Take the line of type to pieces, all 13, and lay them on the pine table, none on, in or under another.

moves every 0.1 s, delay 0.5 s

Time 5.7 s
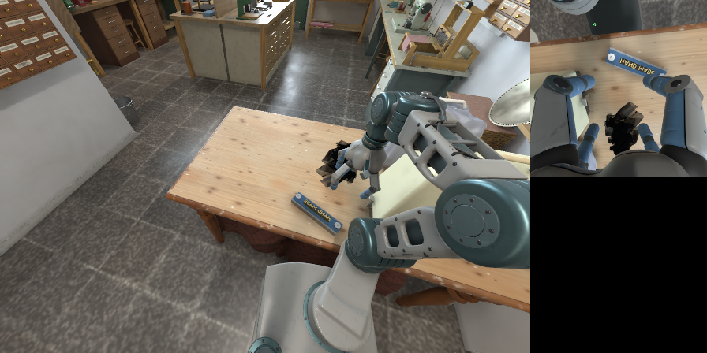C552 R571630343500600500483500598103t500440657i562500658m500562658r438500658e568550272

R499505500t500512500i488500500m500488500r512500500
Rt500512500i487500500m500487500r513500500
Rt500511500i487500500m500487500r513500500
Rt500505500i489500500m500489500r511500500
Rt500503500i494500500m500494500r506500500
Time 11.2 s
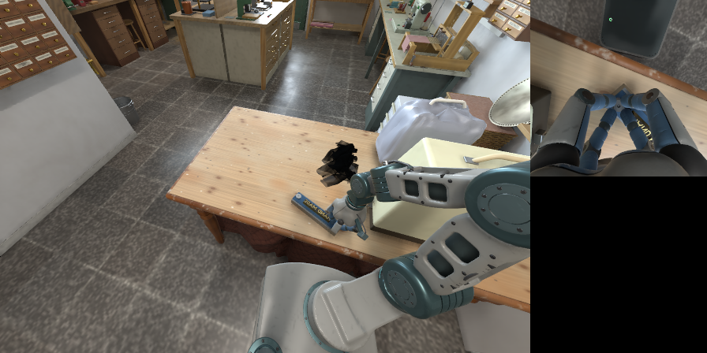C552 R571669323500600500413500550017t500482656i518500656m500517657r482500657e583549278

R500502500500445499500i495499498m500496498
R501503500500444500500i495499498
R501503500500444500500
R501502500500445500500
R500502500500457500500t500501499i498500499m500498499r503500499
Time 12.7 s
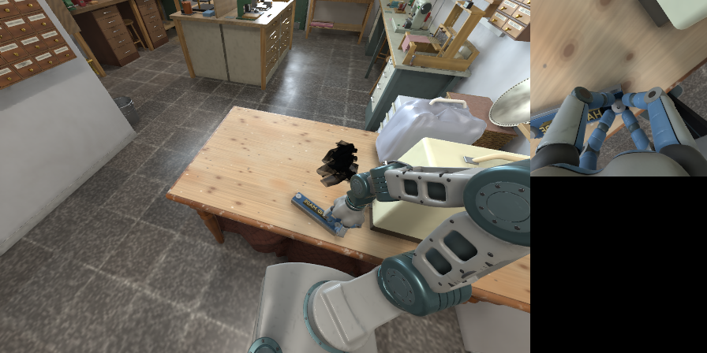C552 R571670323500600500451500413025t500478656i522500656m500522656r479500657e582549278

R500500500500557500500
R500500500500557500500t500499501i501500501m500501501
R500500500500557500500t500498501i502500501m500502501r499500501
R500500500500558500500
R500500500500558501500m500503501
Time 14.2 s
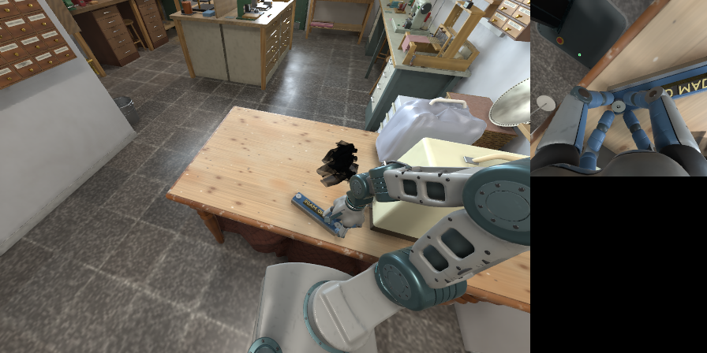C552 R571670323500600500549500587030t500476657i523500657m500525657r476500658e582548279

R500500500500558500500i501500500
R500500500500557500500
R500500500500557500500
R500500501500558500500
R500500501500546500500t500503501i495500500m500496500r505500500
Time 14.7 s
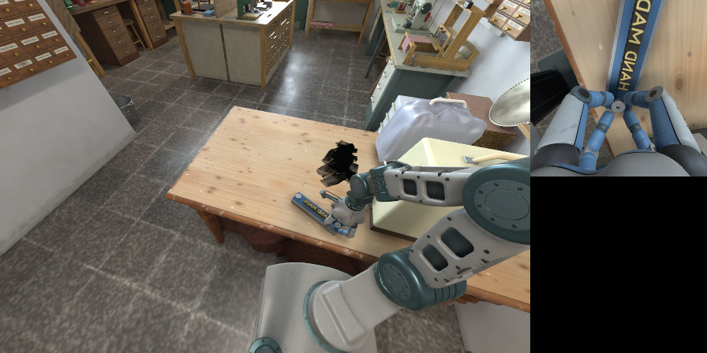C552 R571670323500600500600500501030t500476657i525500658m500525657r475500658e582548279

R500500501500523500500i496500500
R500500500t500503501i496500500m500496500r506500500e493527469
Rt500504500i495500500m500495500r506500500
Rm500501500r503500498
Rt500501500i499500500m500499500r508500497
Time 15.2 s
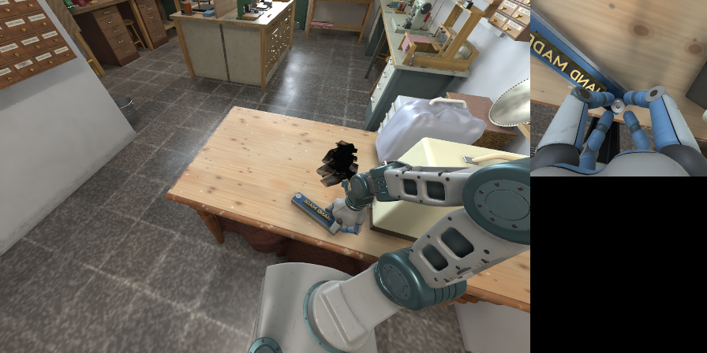C552 R571670323500600500556500417027t500478657i525500657m500524657r476500658e582548279

R495503499500500500500t500504498i497500498m500496498r511500495
Rt500507496i492500495m500490495r513500494
Rt500508496i489500494m500487494r514500494
R500501499500496500500
R501501500500477500500i491500496m500490495r511500495
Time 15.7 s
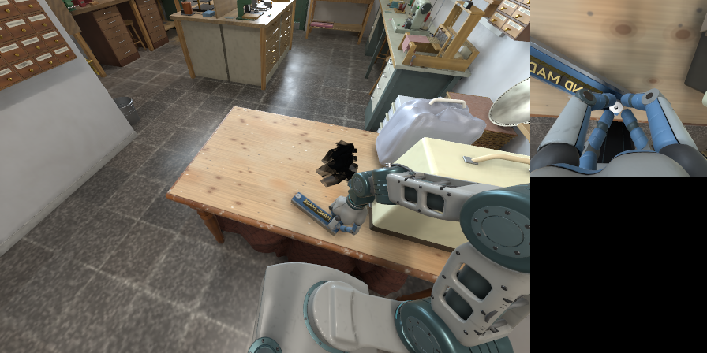C552 R571669323500600500551500414021t500481658i519500658m500521657r478500658e581555272

R500501499500457500500i490500496m500489495r512500495
R500501499500446500500
R501501499500444500500
R501501499500443500500r512500494
R501501499500443500500
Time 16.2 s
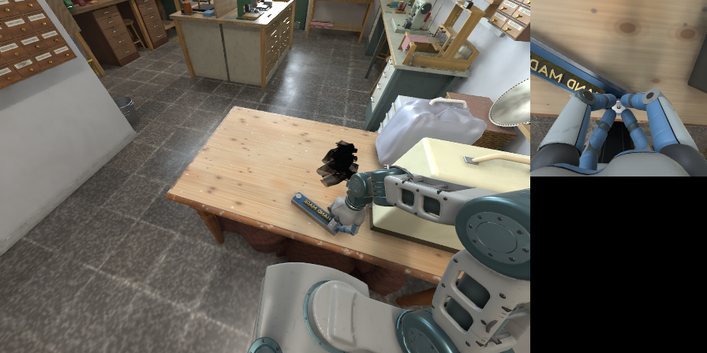C552 R571670323500600500562500421018t500482657i518500656m500519657r481500657e581555271

R501501499500443499500e500500501
R501501499500444499500
R501501500500444500500
R501502500499443500500
R501502500499443499500
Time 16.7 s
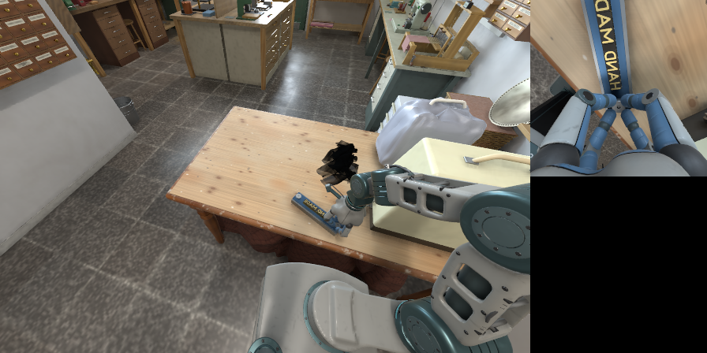C552 R571669323499600500600500508018t500482657i518500657m500519657r481500657e582553272

R501501500500444499500
R501501500500444500500
R501502500500444500500
R500502500500444499500e498501500
R500502500500444499500
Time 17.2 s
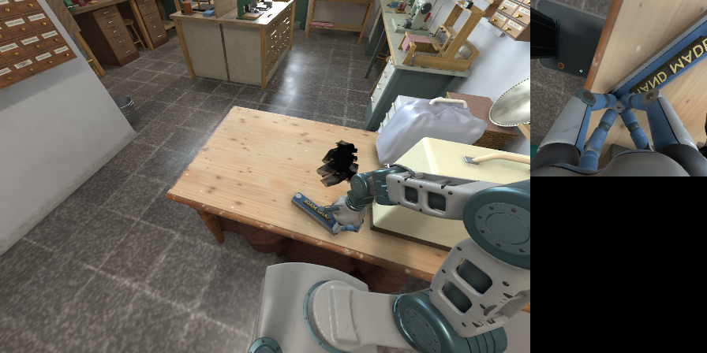C552 R571669323500600500546500589018t500482657i518500657m500519657r481500657e582552274

R500502500500444500500i490500495m501489495r511500495
R500502500499443500500m501489495
R500502500500443500500m502489495
R500502500500443499500m502489495
R500502500500444499500m502489495
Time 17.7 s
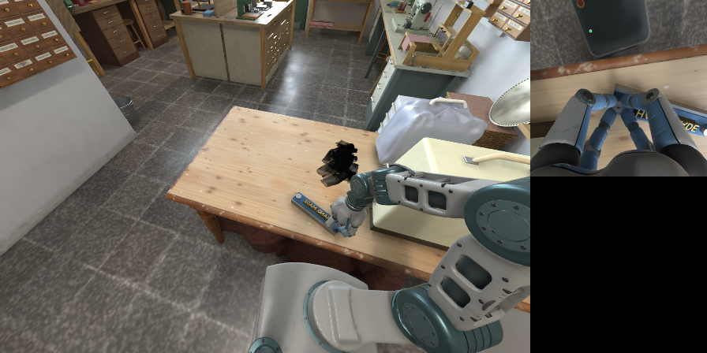C552 R571669323500600501450499586018t500482657i518500657m500519657r481500657e582552274

R500502500500444500500m502489495
R500502500500444500500m502489495
R500502500500443500500m502489495
R500502500500443499500m502489495e499501500
R500502499500444500500m502489495
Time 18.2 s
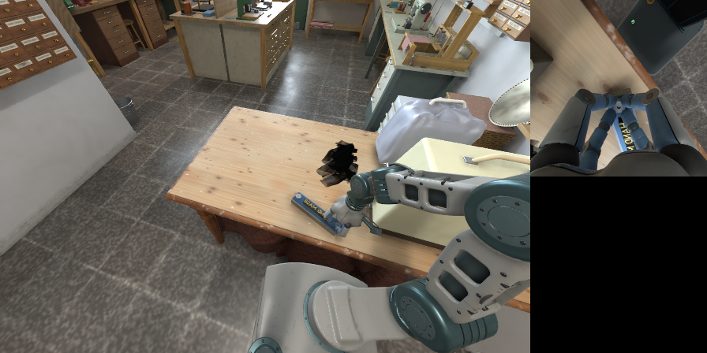C552 R571669323500600500400500503018t500482657i518500657m500519657r481500657e583551275

R500502499500444500500m502489495
R500502499500447500500t500505497i493500496m502492496r508500496
R500502499500466500500t500502499i498500499m501497499r503500499
Rt500499500i501500500m500501500r499500500
R500502499500501500500t500497500i503500500m500504500r497500500
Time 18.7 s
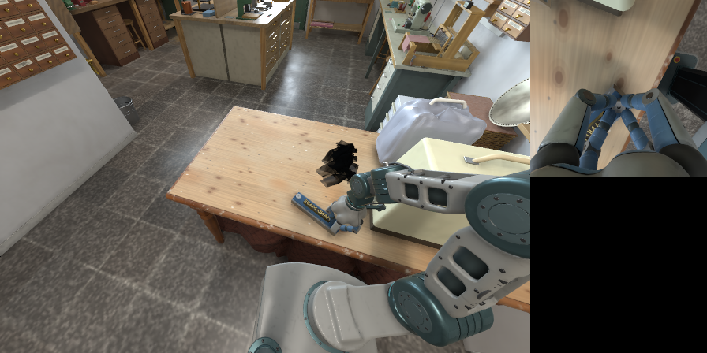C552 R571669323500600500444500417018t500482657i518500656m500519656r481500657e583551276

R500502499500510499500t500496500i504500500m500504500r496500500
R500501500500528500500
R500500500500546500500m500501500
R500500500500555500500t500499500
R499500500500557500500t500499500r499500500e499502498
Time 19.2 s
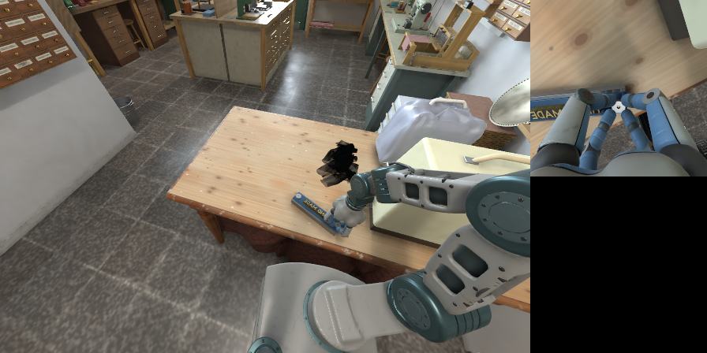C552 R571669323500600500489500401021t500480657i520500657m500521657r479500658e583550276

R499500501500557500500r498500500
R500500500500557500500
R500501500500557500500m500501500
R500500500500557501500t500499500i501500500
R500500500500557501500i502500501m500501501e499504498
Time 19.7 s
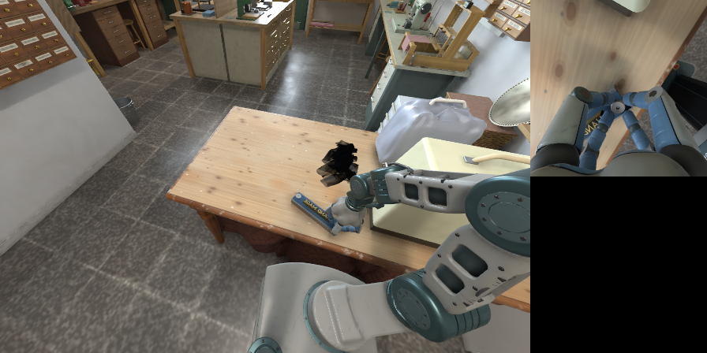C552 R571670322500600500423500437027t500477657i523500657m500523657r478500657e583551275

R500500501500557500500
R500500500500557500500
R500500501500557500500m500502500
R500500500500557501500m500504501
R500500500500556501500
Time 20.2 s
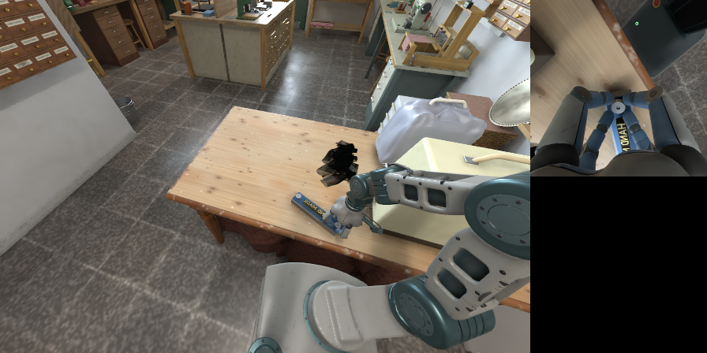C552 R571670322500600500406500534029t500476657i524500657m500524657r475500657e582552275

R500500500500556500500m500502501
R500500500500557500500e499503497
R500500500500557500500m500499500
R501500499500557501500
R500500501500557501500
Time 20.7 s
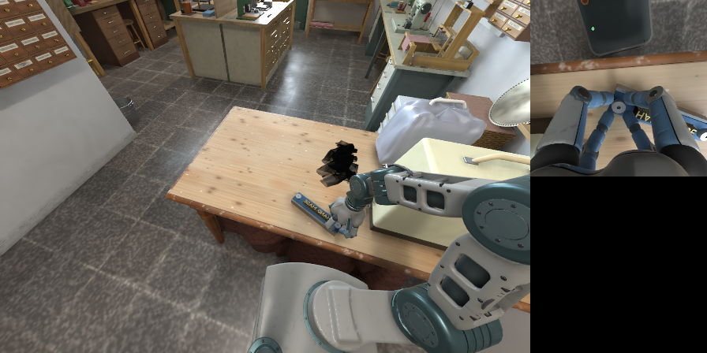C552 R571670323500600500481500598030t500476657i525500657m500525657r475500657e582552274

R500501501500557500500
R499500500500557500500i503500501e497504497
R500500500500557500500
R500500499500557500500
R500501501500557500500i500500501
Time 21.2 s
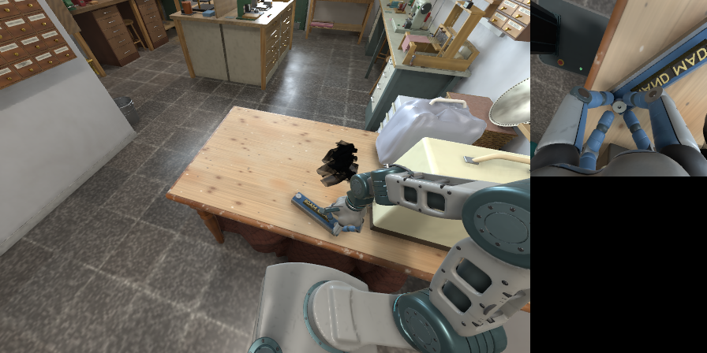C552 R571670322500600500575500566030t500475657i523500657m500525658r475500657e582553273

R500500500500556500500i499500500
R500499499500553500500t500504500i495500500m500495500r504500500e498503495
R500500501500534500500t500503501i494500500
R500501500500514500500t500503501i494500500m500495500r504500500
Rt500498501i495500500m500495500r504500501
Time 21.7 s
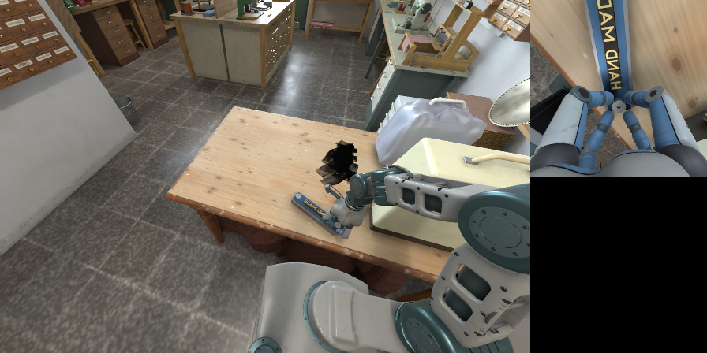C552 R571670323500600500595500470030t500476657i525500658m500525658r475500657e581554272

Rt500498500i500500499m500499500r505500500
Rt500503498i495500497m500495497r504500498
Rt500507497i490500495m500492495r507500495
Rt500508497i487500495m500490495r509500495
R500500501500487500500t500506498i490500496m500493497r507500496
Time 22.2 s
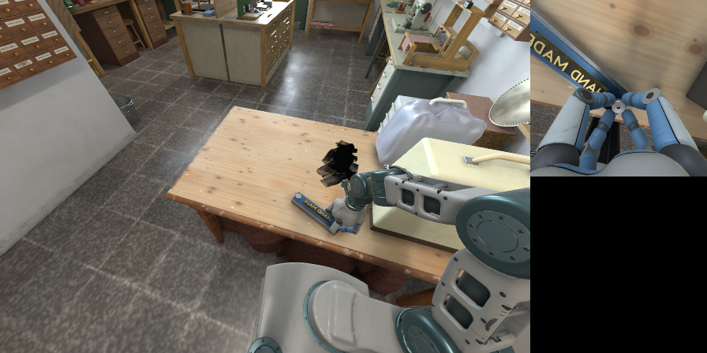C552 R571670323500600500568500426023t500479658i520500658m500520658r479500658e580555271

R500499501500465500500m500493497
R499500501500449500500t500506498m500492497r508500497
R499500501500443500500t500507497i489500495m500491496r509500496
R499499501500442500500t500507497i488499494m500489495r511499495
R499500501500442500500t500507497i487499494m500488495
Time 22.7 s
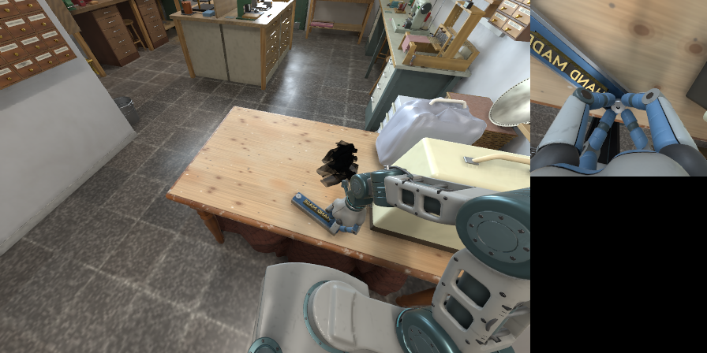C552 R571670323500600500573500431020t500480657i519500658m500519657r480500657e581555271

R499500501500442500500e500500501
R499500501500442500500r512499494
R499500501500442500500i489499495
R500500501500442500500
R500500501500442500500
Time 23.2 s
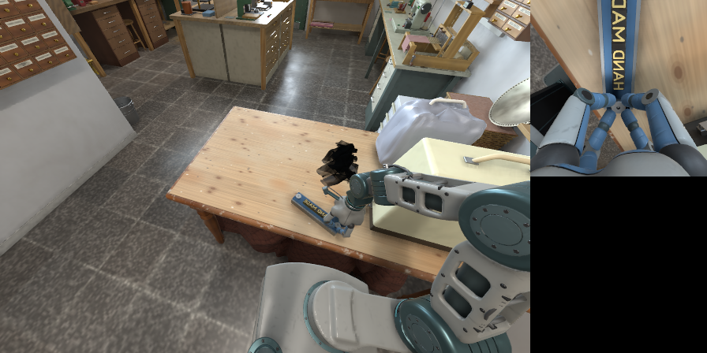C552 R571670323500600500597500523020t500480657i519500657m500519657r480500657e581553273

R500500501500443500500
R500500501500443500500
R500500501500442500500
R500500501500442500500e499501500
R500500501500442500500
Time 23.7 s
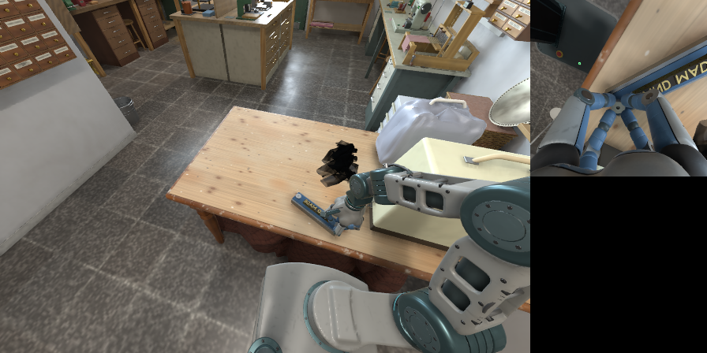C552 R571670323500600500528500596020t500480657i519500657m500519657r480500657e582552274

R500500501501443500500i488499494r511499495
R500500502500443499500
R500500501500442499500
R500500501500442500500
R500500502501442500500i487499494r510499495
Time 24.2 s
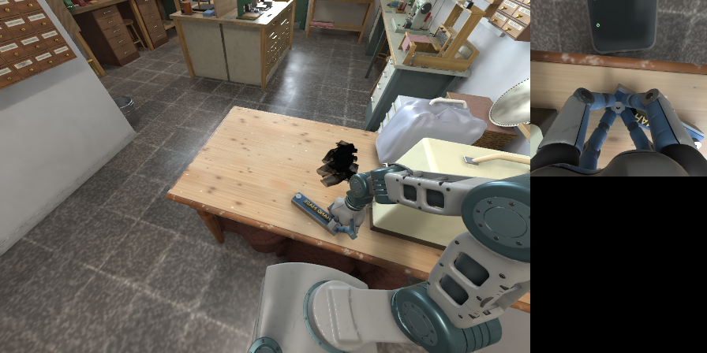C552 R571670323499600500431500573020t500480657i519500658m500519657r480500657e582552275

R500500502501442500500i487499494r510499495
R500500502500442500500i487499494r510499495e500501499
R500500502500443500500i487499494r510499495
R499500502501443500500i487499494r510499495
R499500502501442500500i487499494r510499495
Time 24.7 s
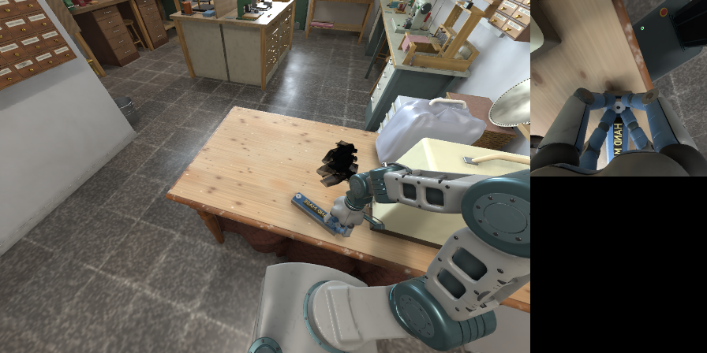C552 R571670323500600500403500477020t500480657i519500658m500519657r481500657e582551276

R499500502501455500500t500504498i494499497m500494497r505499497
R499500502501477500500t500499500i499500500m500499500r499500500
R499500502500496500500t500498500i502500500m500502500r498500500
R499500501500505500500t500496500i504500500m500503500r496500500
R500500501500519500500r497500500
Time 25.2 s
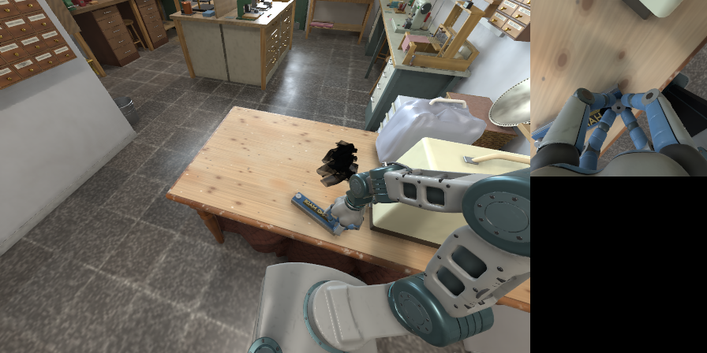C552 R571670323500600500471500404020t500481657i519500658m500519658r481500656e582551276

R500500500500539500500t500498500r499500500
R500500500500552500500
R500500501500556500500
R500500501500557500500e499503497
R500501500500557500500r497500501
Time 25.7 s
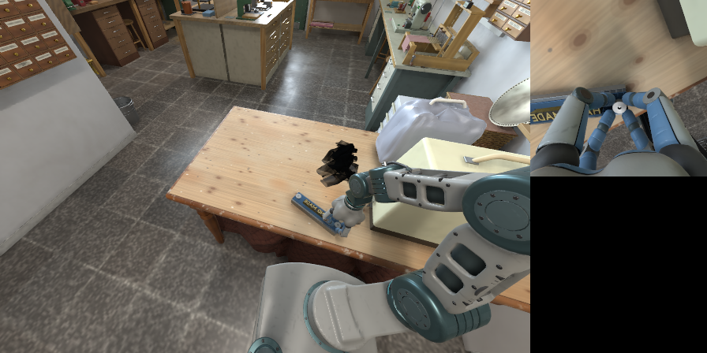C552 R570670323500600500480500402027t500477657i523500658m500523658r477500656e582551277

R500501499500557500500
R500500500500557500500i501500500m500502500
R500500500500557500500t500499501
R499500500500557500500r499500501
R500500500500557500500r499500501
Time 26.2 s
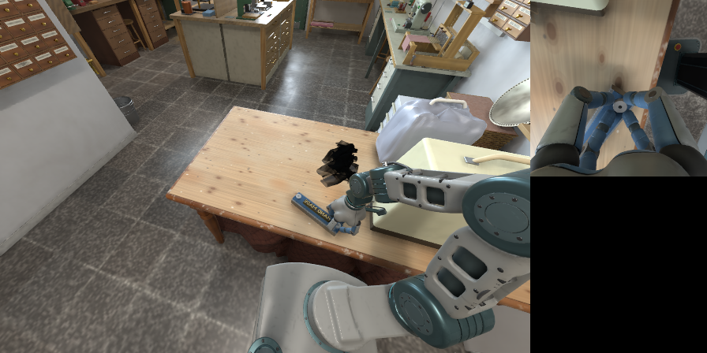C552 R571670323500600500407500463027t500477657i524500658m500523658r479500656e582552276

R500500502500557500500e499503497
R500500501500557500500m500505501
R500500500500557500500
R500501501500557501500m500505502
R500501500500557501500m500502501
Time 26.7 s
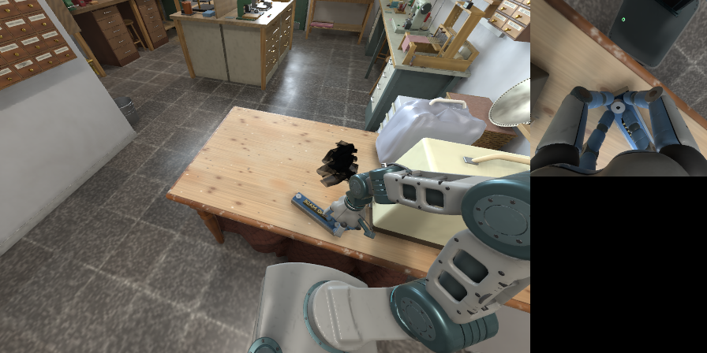C552 R571670323500600500421500561027t500476658i525500658m500521656r476500657e582552275

R500500500500557500500m500499500
R500500500500557500500
R500500501500557500500i501500500e499503496
R500500503501557500500
R500500501500557500500i506500502
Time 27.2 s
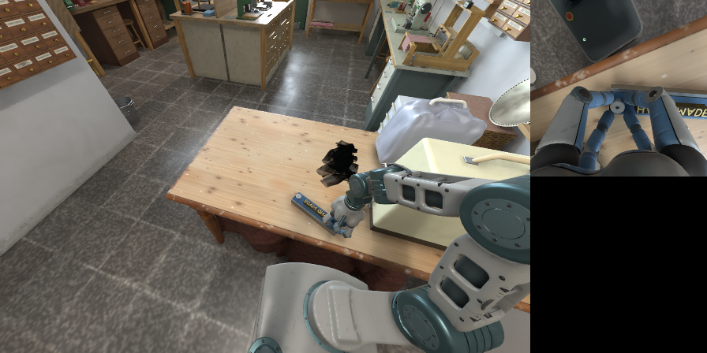C552 R571670323500600500512500599032t500476658i525500658m500526658r476500657e582553274

R500500501500557500500i506500502
R500501500500557500500i506500502
R500500500500557500500i502500501e498503496
R500500500500557500500i499500500
R500500499500557500500
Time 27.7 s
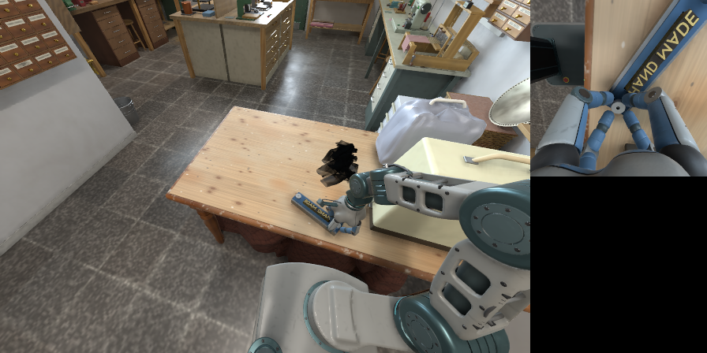C552 R571670323500600500591500541030t500476658i522500656m500525658r476500657e582553273

R500500502501545500500t500504500i493500499m500495500r505500500
R499501502500523500500t500503501
Rt500497501i494500500m500495500r505500500
Ri495500500m500500499r502500500
Rt500501500i497500499m500495498r504500499
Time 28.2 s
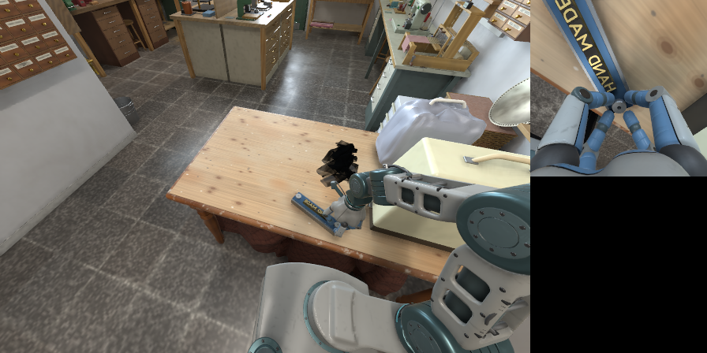C552 R571670323500600500582500442027t500479657i526500658m500525658r476500657e581554272

Rt500505498i493500496m500491496r508500496
Rt500508497i489500493m500486494r513500493
R500500500500500500500i488500494
R500500500500496500500r512500494
R500500500500477500500i489500495
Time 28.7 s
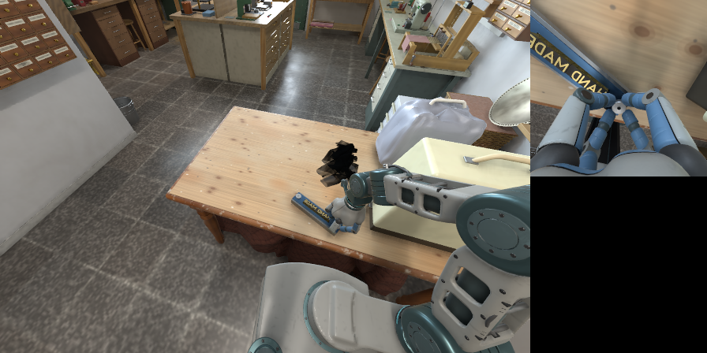C552 R570670323500600500568500427023t500480656i520500658m500522658r479500658e581555272

R501500500500456500500
R501500500500445500500
R501500500500442500500e500499500
R501500500500442500500
R501500500500442500500
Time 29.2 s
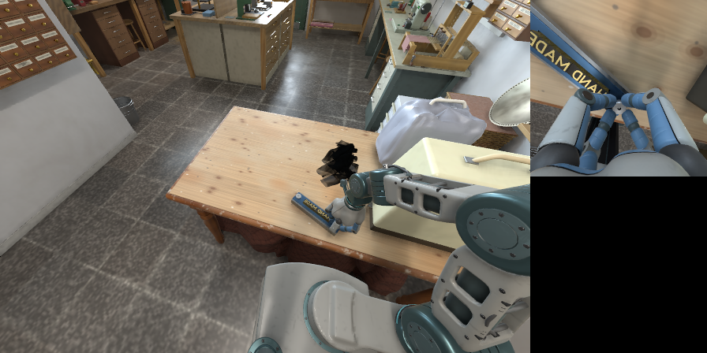C552 R570670323500600500577500436020t500482656i519500657m500521657r481500657e581554272

R501500500500442500500
R501500500500443500500
R501500501500443500500
R501500501500442500500
R501500501500442500500e500501499
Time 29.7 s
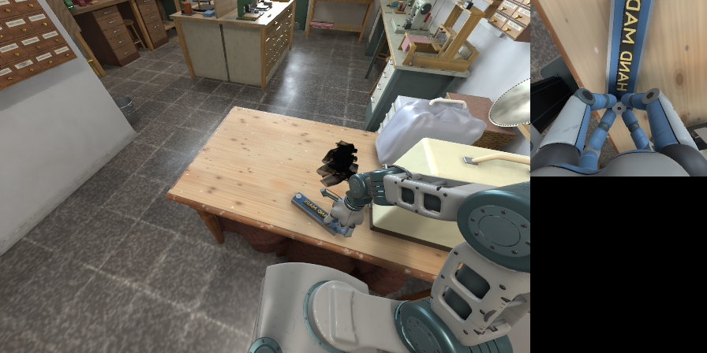C552 R570670323500600500594500533020t500482656i519500657m500521657r480500657e581554273

R501500501500442500500
R500500501500443500500
R500500502500443500500
R500500502500442500500
R500500502501442500500t500507497i490501496r511501495
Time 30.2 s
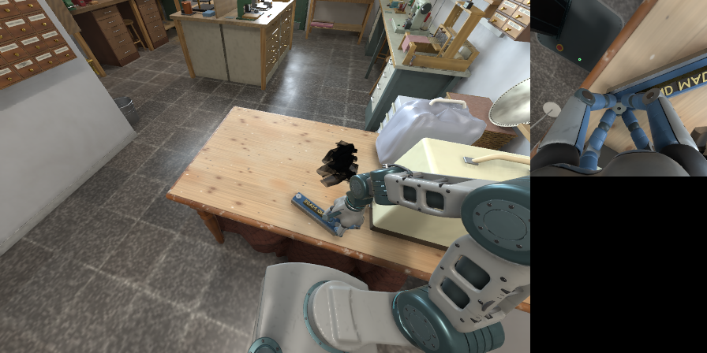C552 R571670322500600500518500598020t500482656i519500657m500521657r480500657e582553274

R499500501501442500500
R499500501500442500500
R499500501500442499500
R499500501500442500500
R499500501500442500500e499501499
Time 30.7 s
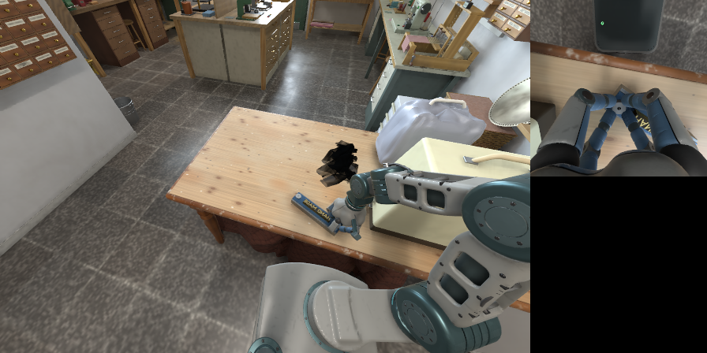C552 R571670323500600500424500565020t500482656i520500657m500521657r481500657e582552275

R499500500500442500500
R499500500501442500500m501487494
R499501500500442500500
R499500499500443500500
R499500499500447500500t500506497i492500496m501490495r508500496
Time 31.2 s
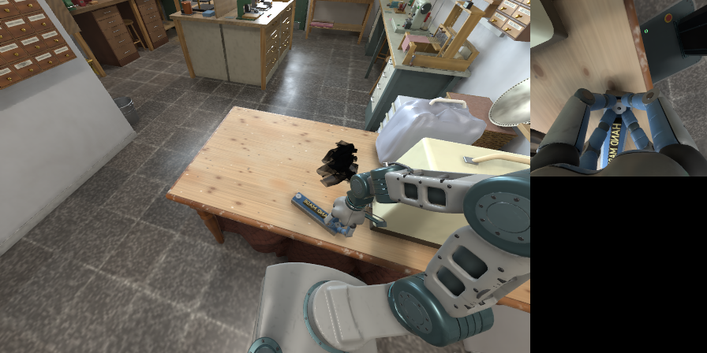C552 R571670323500600499406500467020t500482656i520500657m500521657r481500657e582551276

R499501499500466500500t500502499i497500499m500497499r503500499
Rt500499500i501500500m500501500r499500500
R500500499500501500500t500497500i503500500m500503500r497500500
R500500499500510500500t500497500i503500500m500503500r497500500
R500501500500529500500
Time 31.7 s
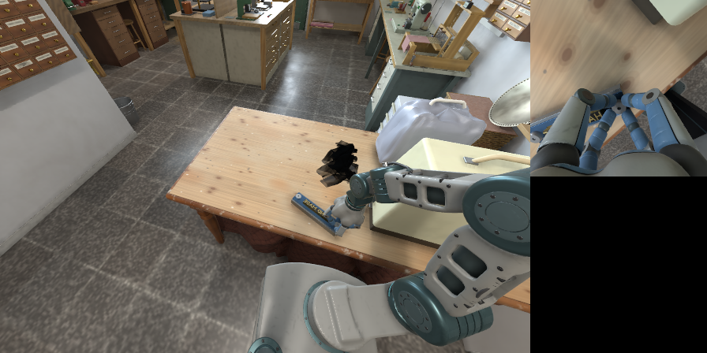C552 R571670323500600500479500402020t500482656i520500657m500521657r481500657e582551276

R500500500500547500500r498500500
R500500500500555500500t500499500i502500500e500502497
R500500500500557500500
R500500501500557500500t500499500i501500500r496500501
R500500501500557500500
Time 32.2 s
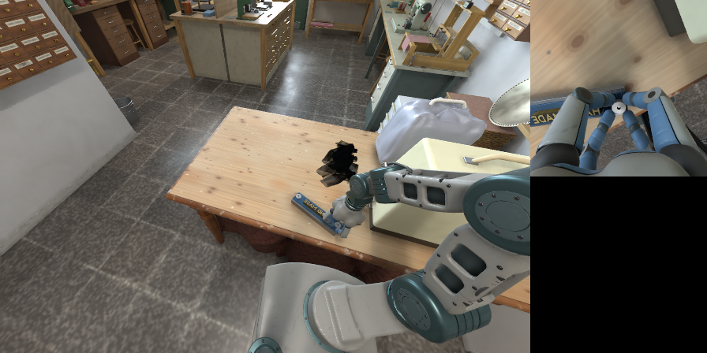C552 R571670323500600500472500404027t500478657i523500658m500524658r477500657e583551276

R500500500500557500500
R500500499500557500500t500499501
R500500500500557500500e499503497
R500500500500557500500t500499501
R500500500500557501500t500499500
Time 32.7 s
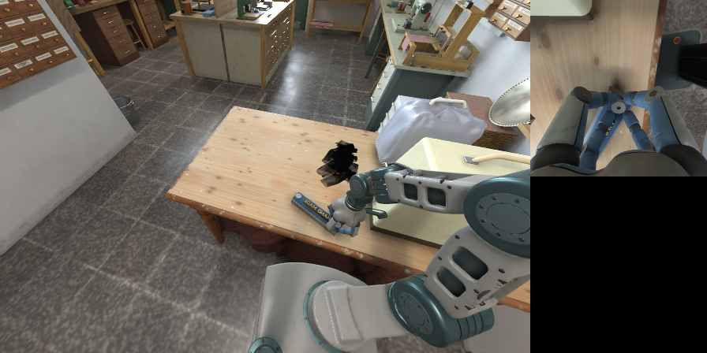C552 R571670323500600500404500473028t500477657i525500658m500525658r476500657e583551276

R500501501500556501500m500502501r501500500
R500500501500557500500m500503501
R500500501500557500500m500504501
R500500500500557500500e498503497
R500500500500557500500m500501500
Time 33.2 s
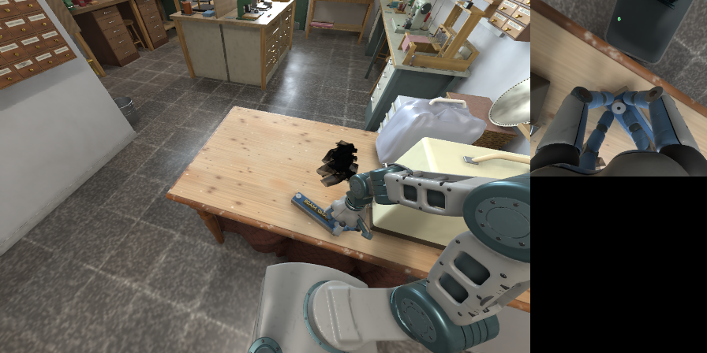C552 R571670323500600500428500569028t500476658i525500658m500522657r475500657e582552275

R500500499500557500500
R500500501500556501500m500499500r499500500
R500500501501557501500
R499500500500557500500i504500501
R499501500500557500500e498504497
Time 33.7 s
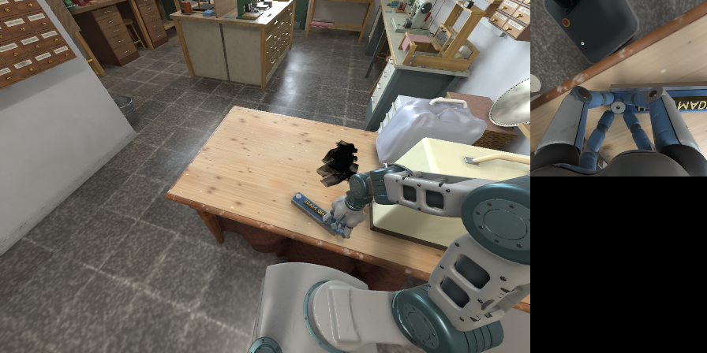C552 R571670323501600500523500597031t500475657i525500658m500526658r476500657e582553274

R500500500500557500500i504500501
R501500500500557500500
R500500501500556500500i501500500
R500500500500557500500i499500500
R500500500501553500500t500504500i495500500m500495500r505500500e498503495
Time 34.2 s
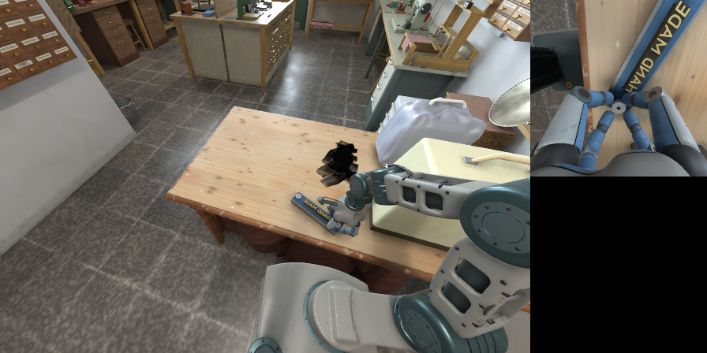C552 R571670323500600500595500531031t500475657i523500657m500525658r475500657e581553273

R500500501500534500500t500503501
R500500501500514500500t500503501i495500500m500495500
Rt500504501i495500500m500495500r505500500
Rt500501500i499500500m500498500r501500500
Rt500503498i495500498m500494497r506500497
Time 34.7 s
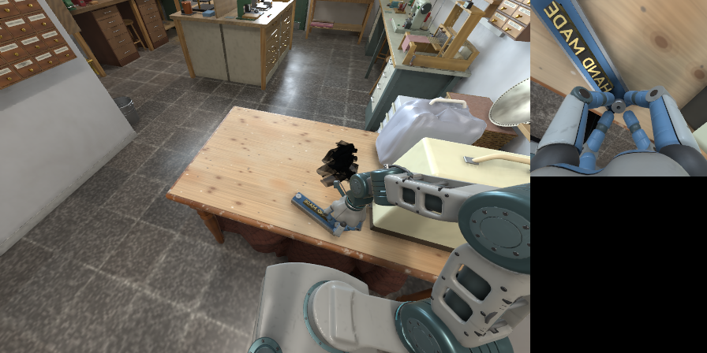C552 R571670323500600500577500436027t500478656i525500657m500524658r475500657e581554272

Rt500506496i491500495m500489494r510500495
Rt500505497i492500496m500491495r509500496
R500500500500487500500t500507497i491500495m500489495r510500495
R500500500500465500500m500489495r511500495
R500500500500449500500t500507497i490500495m500488494r512500494
R500500500500443500500t500508496i488500494m500486493r513500493
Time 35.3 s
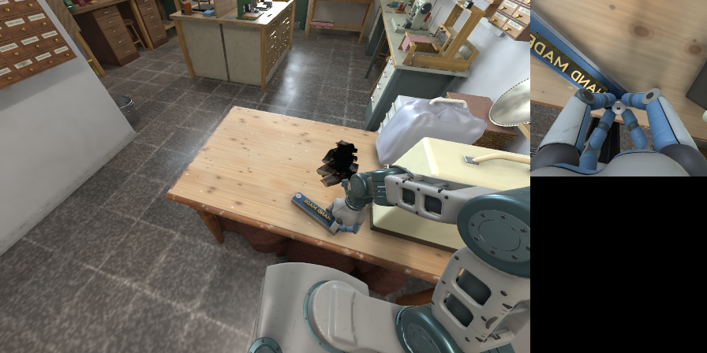C552 R571670323500600500568500427020t500481657i519500657m500520658r480500657e581555271

R500500500500442500500t500509495i487500493m500484492r515500492
R500500500500442500500t500510495i486500493
R500499500500442500500e500500500
R500499500500442500500
R500500500500443500500
